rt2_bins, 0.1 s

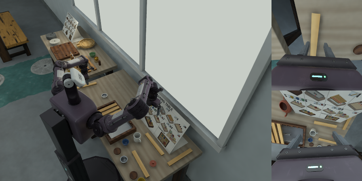R 463 -295 315, 0 0 -100, 0 -100 0, 110. L 499 563 64, 0 -1 -100, -43 -90 0, 50. Base. Camera -346 -873 1440, 54 49 -69, 67 -75 -1

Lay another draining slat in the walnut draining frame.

0 128 128 128 128 128 128 0 129 131 125 128 128 128 139 128 128 128
